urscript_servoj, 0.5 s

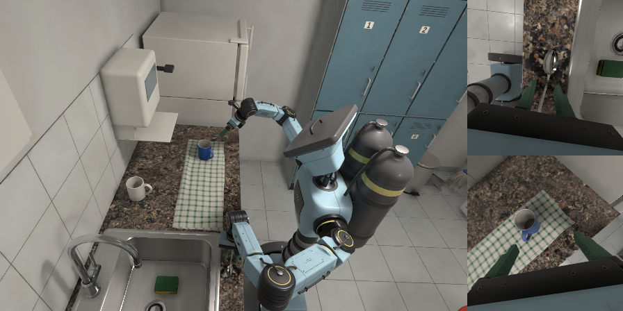R joints 108 81 -79 116 77 -100 58, 416 -460 202, 46 -25 -85, -47 -88 0, 110. L joints 109 40 -111 120 -85 85 -22, 377 188 19, 2 17 -99, 99 -14 -1, 35. Torso joints 230. Camera 453 773 1064, -5 -76 -65, -100 0 8
servoj([1.8812, 1.4149, -1.3724, 2.0266, 1.3373, -1.7376, 1.0132]) # right
rq_move(1) # right
servoj([1.9053, 0.6995, -1.9444, 2.0859, -1.4772, 1.4786, -0.3849]) # left
rq_move(174) # left
set_torso([0.230])

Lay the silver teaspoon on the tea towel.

servoj([1.8929, 0.6975, -1.9486, 2.0850, -1.4907, 1.4721, -0.3813]) # left
